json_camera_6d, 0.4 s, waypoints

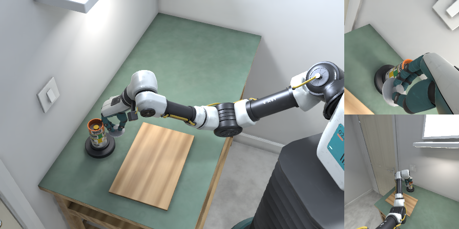R -187 43 1205, 0 65 76, -99 -8 7, 8, tips 16 35 124, 24 57 125, 7 57 126, -10 43 56, -22 42 51. Base. Camera 1103, 1 -65 -76
{"arm": {"position": [-0.187, 0.043, 1.205], "rotation": [-0.105, 0.756, -0.646, -0.994, -0.080, 0.068], "gripper": 0.008, "thumb": [0.016, 0.035, 0.124], "index": [0.024, 0.057, 0.125], "middle": [0.007, 0.057, 0.126], "ring": [-0.010, 0.043, 0.056], "little": [-0.022, 0.042, 0.051]}, "base": [0.000, 0.000, 0.000]}

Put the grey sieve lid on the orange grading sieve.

{"arm": {"position": [-0.262, 0.004, 1.206], "rotation": [-0.106, 0.758, -0.644, -0.994, -0.087, 0.061], "gripper": 0.000, "thumb": [0.016, 0.046, 0.120], "index": [0.023, 0.052, 0.123], "middle": [0.006, 0.050, 0.123], "ring": [-0.011, 0.044, 0.055], "little": [-0.021, 0.042, 0.051]}, "base": [0.000, 0.000, 0.000]}
